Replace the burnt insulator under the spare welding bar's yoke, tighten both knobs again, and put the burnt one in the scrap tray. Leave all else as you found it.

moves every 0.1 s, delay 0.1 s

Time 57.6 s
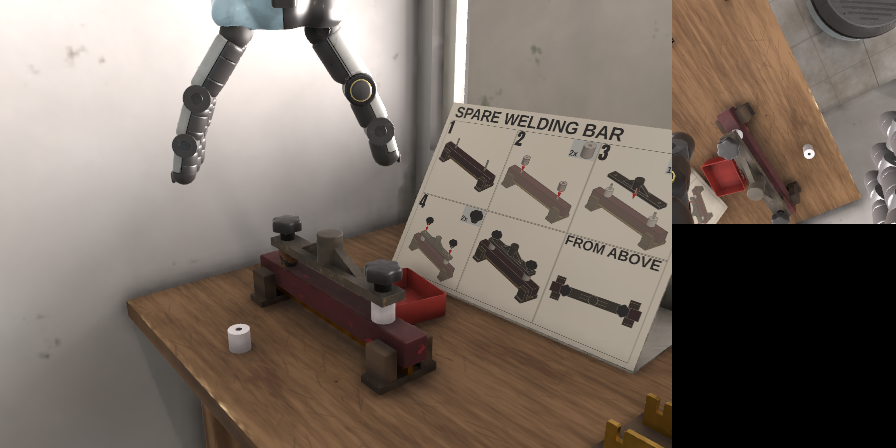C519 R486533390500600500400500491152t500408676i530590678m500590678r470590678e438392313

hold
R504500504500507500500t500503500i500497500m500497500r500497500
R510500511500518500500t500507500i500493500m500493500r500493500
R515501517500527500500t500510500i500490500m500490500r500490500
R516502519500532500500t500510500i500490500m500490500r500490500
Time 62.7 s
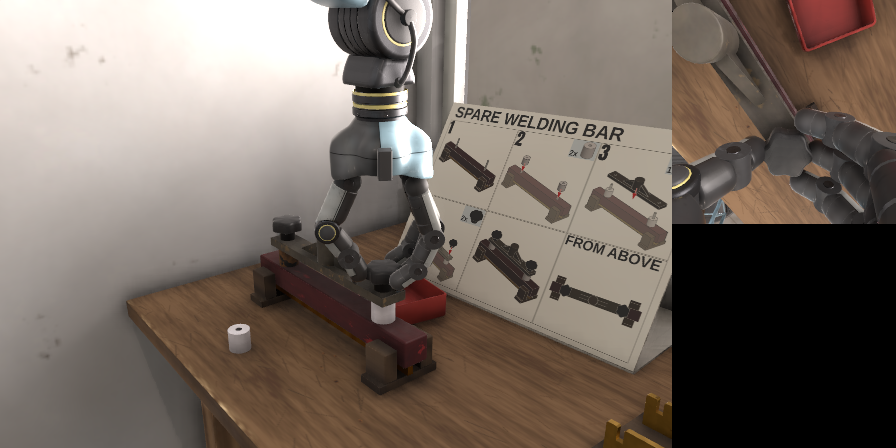C519 R509574418500600500599500510033t500473674i530516674m500530677r470516674e438431365

R503498501500451501500t500522492
R503499501500450501500
R503499502500461500500
R503499502501480500500
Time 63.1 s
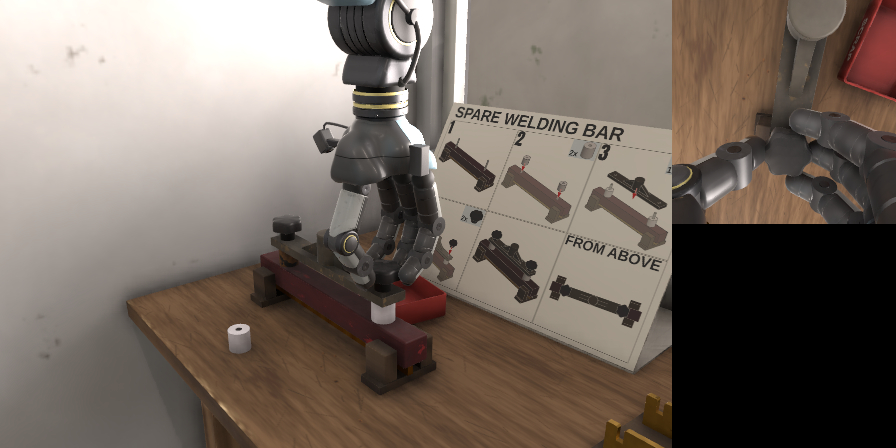C519 R510574418500600500563500578033t500473675i530513673m500530678r470513673e447428359

Rt500523491
hold
hold
R500500500
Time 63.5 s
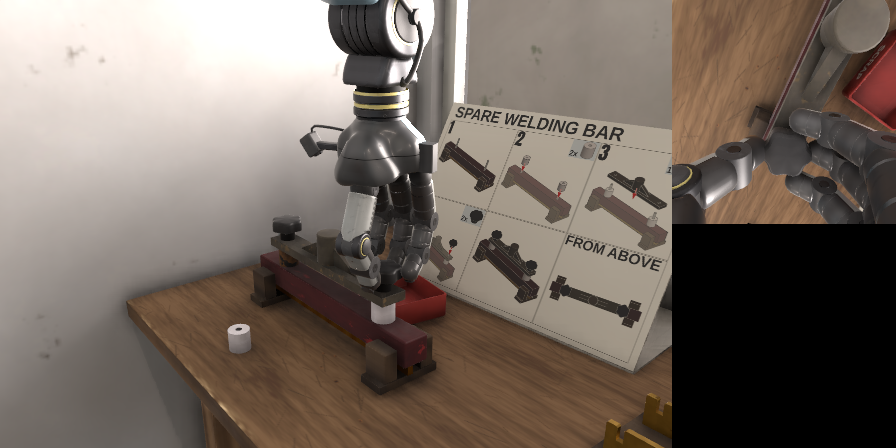C519 R510574418500600501555500584033t500473675i530513673m500530678r470513673e448427358

hold
Rt500523491i500499500m500477494r500499500
Ri500498500
R500500500
Rr500499500
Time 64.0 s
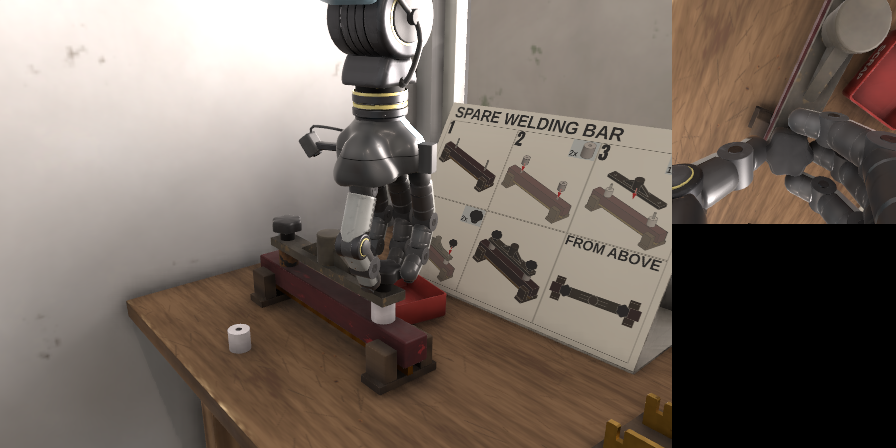C519 R509574417500600501555499584033t500475674i530512673m500531678r470512673e448427357

hold
Rt500523491m500475493r500498500
Rm500474492
R500500500500500500500
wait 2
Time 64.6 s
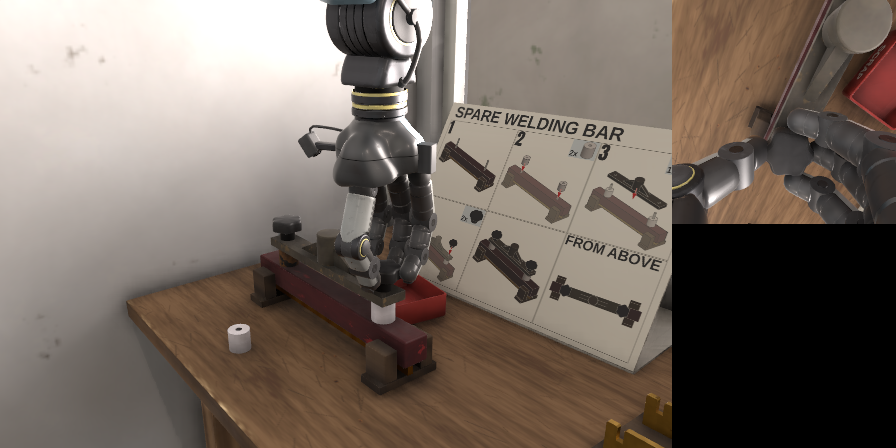C519 R509574417501600502555498584033t500475675i530511673m500532678r470512674e448426357

hold
R501499502t500514495m500484496
R502498504499499501500t500502499m500497500r500499500
R502498504t500500499i500501500m500501500r500501500
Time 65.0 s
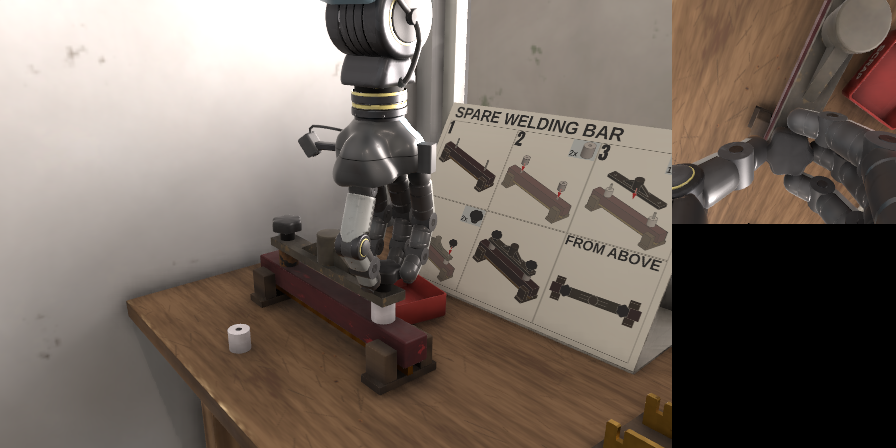C519 R509574417500600501555499584033t500475675i530511673m500531678r470511674e448427357

R502498504499500500500t500500499
R501499502t500502499i500502500m500502500r500502500
Rt500502499i500502500m500502500r500502500
Rt500500499i500505500m500505500r500505500
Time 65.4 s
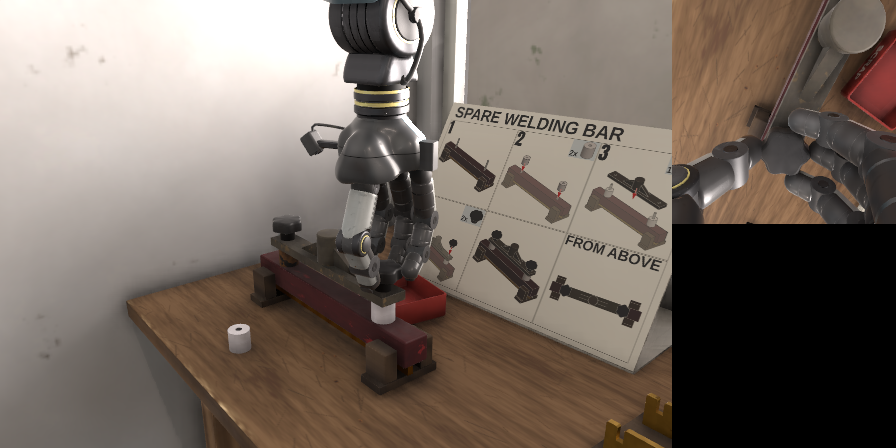C519 R510574418500600500555500584039t500470675i530512673m500532678r470512674e448428358

R501499501t500495500i500515503m500507500r500515503
R506500504t500490500i500520504m500509500r500520504
R514501505500501500500t500490500i500518503m500505499r500518503
R524501504500506500500t500491500i500511502m500502500
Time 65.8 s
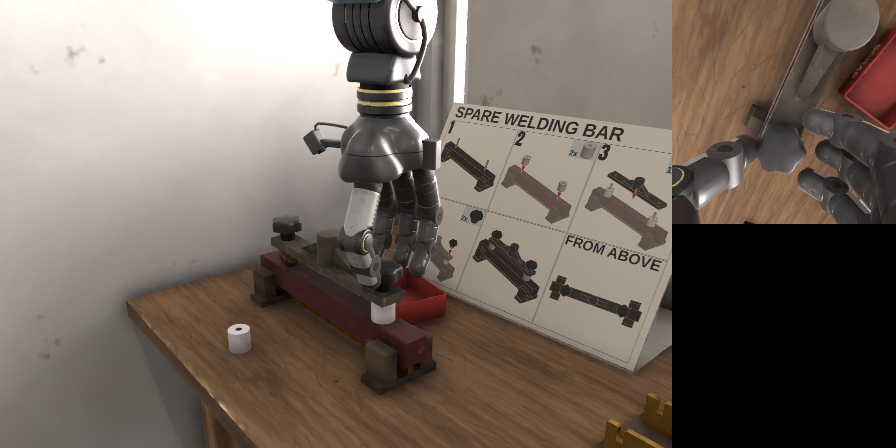C519 R512574419500600500555500584057t500460676i530530677m500541678r470530677e449429359

R531499504500510500500t500495500i500506501m500499500r500506501
R528498510500512500500m500498500
R520498519501513500500t500504500m500497500
R507498525501513500500t500506500m500497500
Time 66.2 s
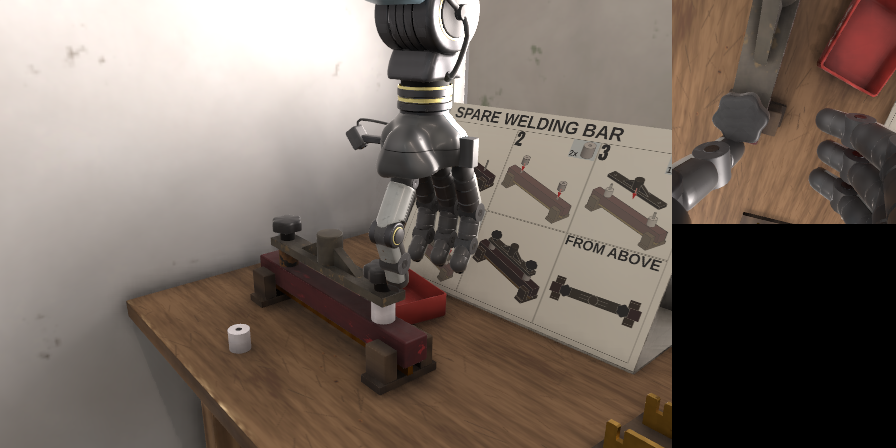C519 R524574422500600500568501574064t500452676i530536678m500539678r470536678e454436361

R494498527501513500500t500508500m500497500
R479499524500514500500t500507499
R470501515500515499500
R471501500500515499500t500495501
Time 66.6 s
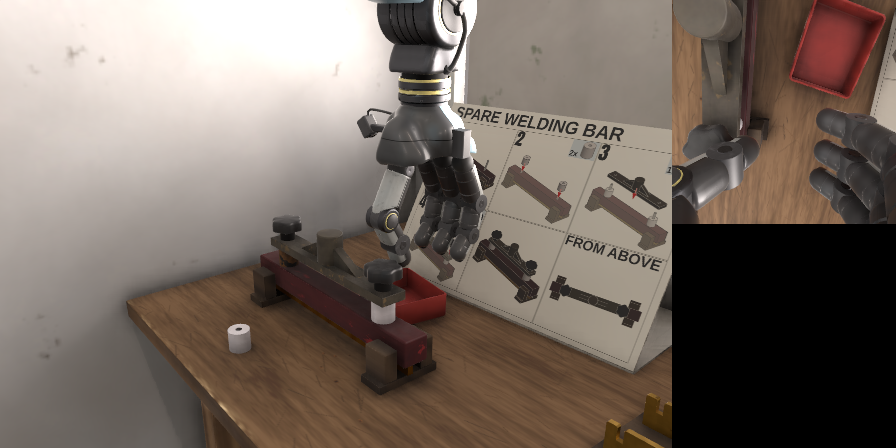C519 R521573431499600500578501562047t500467674i530536678m500537678r470536678e452439365

R477501486500514500500t500493502
R485501474500514500500t500493502
R494501467500513500500t500493502
R508501464500513500500t500494501
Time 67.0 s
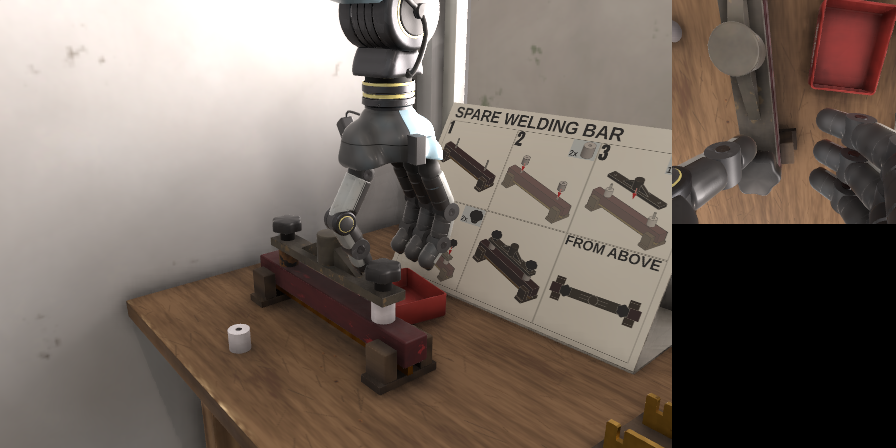C519 R512573423500600500590500543053t500460676i530536678m500537678r470536678e443432364

R519501467500513500500
R527500478500513500500
R528500491500513500500t500503500
R527500504500513500500t500505500
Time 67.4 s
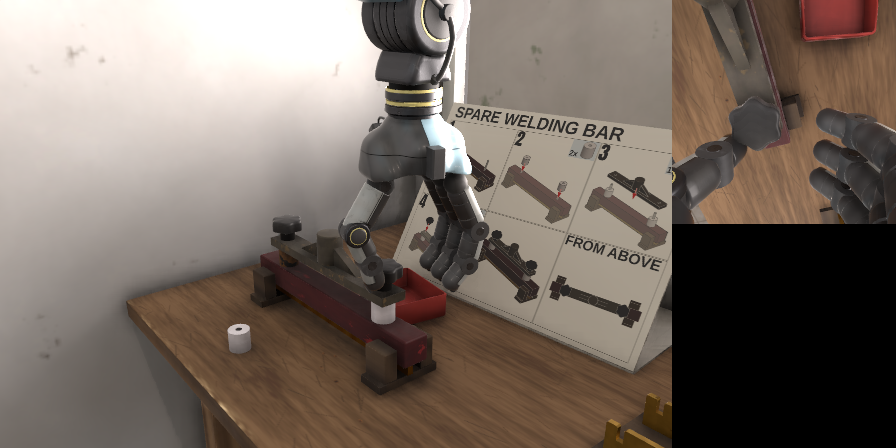C519 R521573413500600501597500526060t500454677i530536678m500537678r470536678e448432362

R521499515500513500500t500506499
R510499525500513499500t500508499
R496500530500514499500t500505499
R482501526500514500500
